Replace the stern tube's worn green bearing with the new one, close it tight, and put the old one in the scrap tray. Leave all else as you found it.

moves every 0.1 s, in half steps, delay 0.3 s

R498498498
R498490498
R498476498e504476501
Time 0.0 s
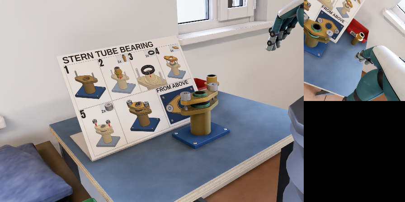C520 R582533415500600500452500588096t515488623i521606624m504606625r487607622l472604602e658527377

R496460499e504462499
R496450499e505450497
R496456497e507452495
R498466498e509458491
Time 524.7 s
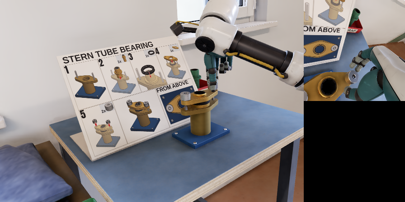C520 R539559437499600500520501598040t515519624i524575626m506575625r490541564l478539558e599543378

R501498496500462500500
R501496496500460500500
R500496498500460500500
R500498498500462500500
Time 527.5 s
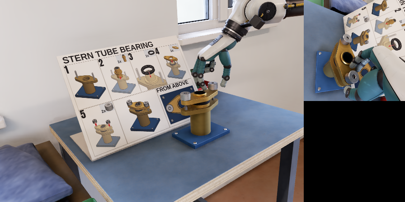C520 R539559437501600500400501491040t515519624i524575626m506575625r490540566l479539559e642505429

R497496495500460500500
R498496498500460500500
R498496498500460500500
R498498498500460500500
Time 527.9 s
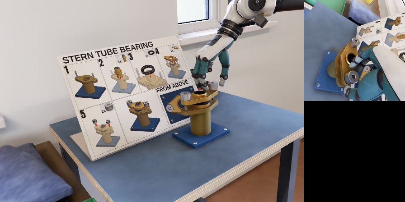C520 R539559437501600500407501464040t515519624i524575626m506575625r490540566l479539559e639503431

R498498498500460500500
R498498498500462500500
R498496498500462500500
R498496498500460498500
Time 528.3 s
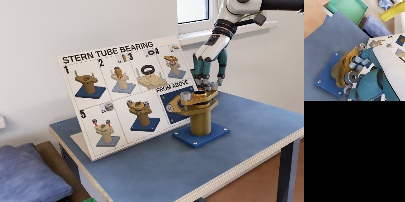C520 R539559437500600500421500438040t515519624i524575626m506575625r490540566l479539559e633507430

R500498498500460498500
R500498498500462498500
R500496498500462500500
R500496498500462500500
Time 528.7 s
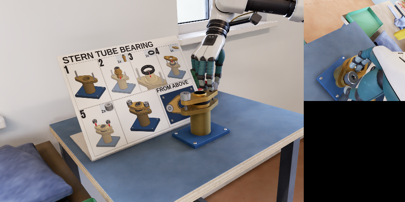C520 R539559437500600500439500421040t515519624i524575626m506575625r490540566l479539559e624513428

R500496498500460500500
R498496498500464498500
R498496498500478498500
hold
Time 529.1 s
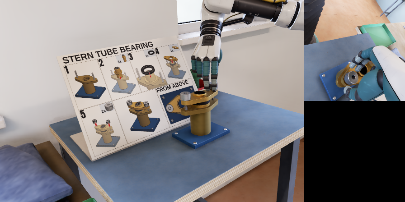C520 R539559437500600500463500407040t515519624i524575626m506575625r490540566l479539559e615518425

R502496498502498500500
hold
hold
Rt500505500i500494500m500495500
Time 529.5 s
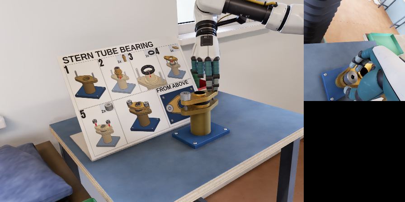C520 R539559437501600500480500402040t515519624i524575626m506575625r490540566l479539559e608520423

hold
Ri500494500m500495500
Rt500503500i500494500m500495500
Rt500503500i500494500m500495500
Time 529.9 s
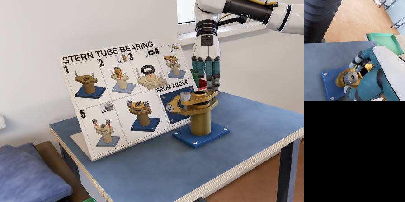C520 R539558437501600500480500402035t515522624i524571626m506572625r490540566l479539559e608520423

Rt500503500i500494500m500495500
Rt500504500i500493500m500495500
R500498498t500499500i499499499m500495500
Rt500502499i499496498m500499499
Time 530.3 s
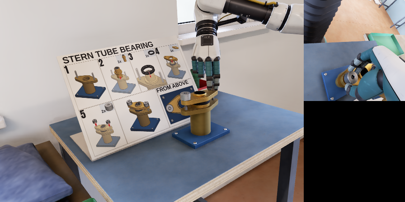C520 R539558437501600500480500402024t515526624i524564626m506565625r490540566l479539559e608520423

Rt501510498i499493498m500497498r500500498l500500499
Rt502516496i499490497m500494497r500500497l500500497
Rr500500497
Ri498490497m499493497r500500497l501500497
Rr500500497
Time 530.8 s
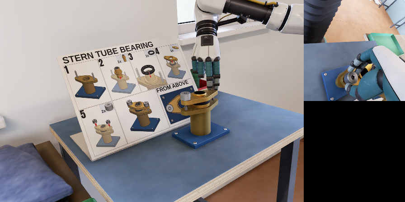C520 R539559437501600500480500402021t515527624i524563626m506563625r490540565l479539559e608520423

Rr500500497l501501498
Rr500500497l500500498
hold
R500496498500504500500t501511498i498492498m500495499r500501498l500500498
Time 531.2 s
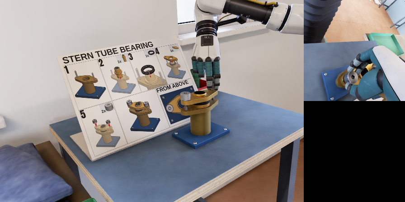C520 R539559437501600500480500402019t515528624i525562626m506563625r490540561l479539555e608520423

R500496498500516500500l500501498
R500498498500530500500t501511497m500495498r500501498
R500498498500538500500r499501499l500501499
R500498498500540500500t502513496i498490497m500494497r499501499l500501499
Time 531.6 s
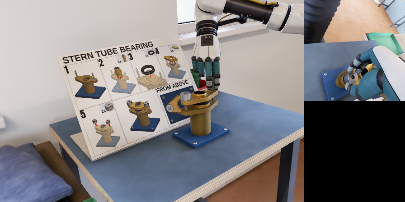C520 R539558437501600500478500402020t515527624i525562626m506563625r490540558l479540552e608520423

R500498498500540500500t502515496m500493497r500501499
R500498498500540500500t503517495i498489496m500492497r500502499
R500498498500540500500
R500498498500540502500
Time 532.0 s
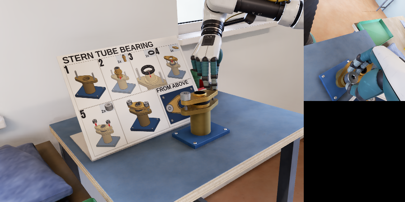C520 R539559437501600500453500412020t514527624i524562626m506562625r490541557l478541551e617517426

R500498498502538502500i498490497
R500498498502538500500
R500498498500540500500
R500498498500540500500
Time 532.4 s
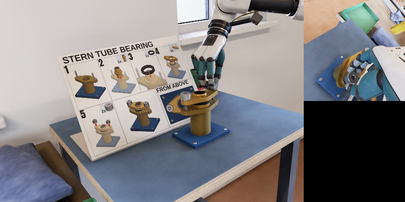C520 R539559437501600499430500429019t514528624i525561626m506562625r490543556l478542551e627512429

R500498498500540500500
R501498496500540500500
R501498496500540500500
R501498496500538500500
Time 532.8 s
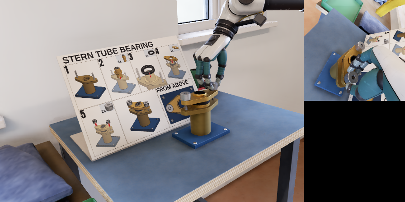C520 R539559437501600500413500451019t514528624i525562626m506562625r490543556l478542551e635506431

R501498496500538500500
R501498496502540500500
R501498496502540498500
R501498496500538498500
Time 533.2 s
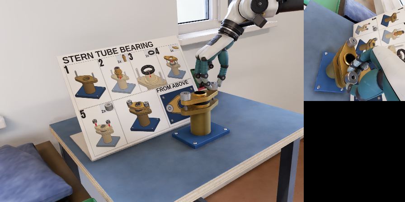C520 R539559437500600499403500474019t514528624i525561626m506563625r490543556l478542551e640502431

R500498498500540500500t505516496
R502498498500540500500
R501498496500540498500
R501498496500540498500
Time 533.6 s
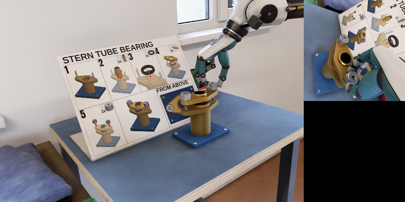C520 R539559437500600499400500505019t514528624i525561626m506563625r490543556l478542551e643507427

R501498496500540498500
R501498496500540498500
R501498496500540498500i497488496
R501498496500540498500
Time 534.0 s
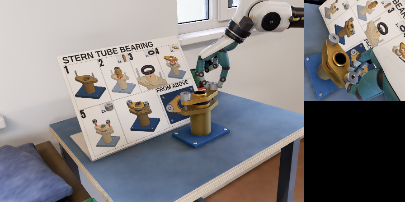C520 R539558437500600499406500534019t515528624i525562626m506563625r490543556l478542551e642517420

R501498496500540498500
R501500496502540498500
R501500496500540498500
R501500496500540498500
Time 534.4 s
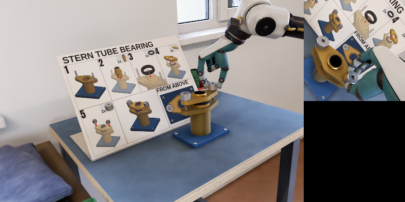C520 R539559437499600499419500559019t515528624i524562626m506563625r490543556l478542551e636529408

R501500496500540498500
R501500496500540498500
R501500496500540498500
R501498496500540498500
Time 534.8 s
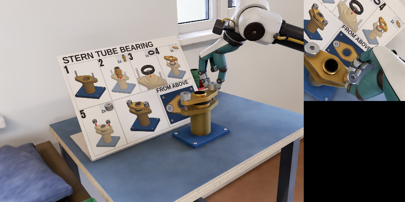C520 R539559437499600499439500579019t515528624i524562626m506562625r490543556l478542551e627538396

R501498496498540498500
R499500496498540498500
R499500494500540498500t501516495m500493497
R499500494500538498500
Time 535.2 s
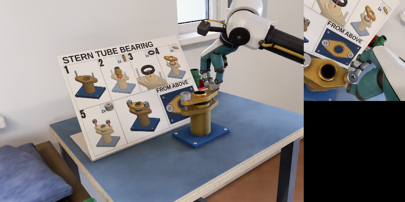C520 R539559437499600500461500592019t516528624i524562626m506562625r490543556l478542551e617543386

R501500496500538498500
R501500496498540500500
R499500496498540500500
R499498496500536498500
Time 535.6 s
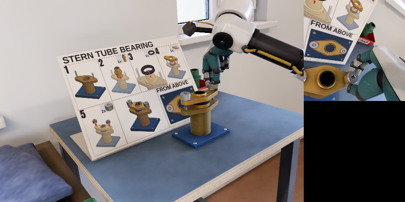C520 R539559437499600500488500599019t515528624i524562626m506563625r490543556l478542551e608544380

R499498494500524498500
hold
hold
Rt503512497i498491497m500494498
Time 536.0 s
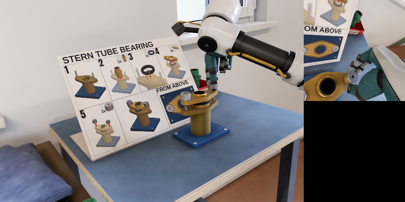C520 R539559437499600500518500598019t514528624i524562626m506563625r490543556l478542551e600544378

Rt501504499i499497499m500498499
Rt500499500i500501500m500501500
Rt500497500i500503500m500503500
Rt500495500i500504500m500504500
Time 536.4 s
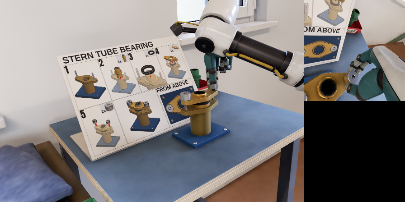C520 R539559437499600500520500598020t515528624i524562626m506563625r490543556l478542551e599543377

Rt500490500i500513499m500511500r500498504l500499504
Rt500494501i499512499m500510500r500499504l500499503
Ri499506499m500505499r500498506l501498505
Ri500499500m500500499r500500504l500500503
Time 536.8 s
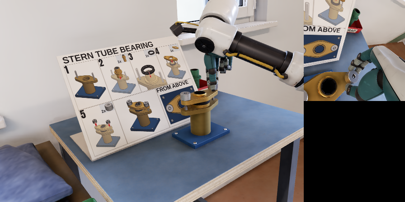C520 R539559437499600500520500598026t514525624i524566626m506567625r490543556l478542551e599543377

Rm500499500r500500503l500500503
Rr500500502l500500502
Rr500500502
Rl501500501
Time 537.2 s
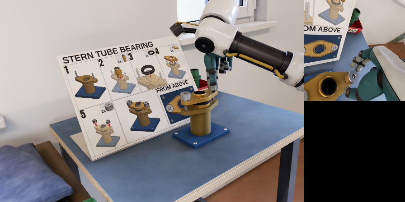C520 R539559437499600500520500598041t514519625i524575625m506575625r490541563l478540556e599543377

Rr500500502l501500501
Rr500499501
Rr500499501l500499501
hold
R500498498500492500500
R500498498500476500500
R502498498500464500500
R502498498500460500500
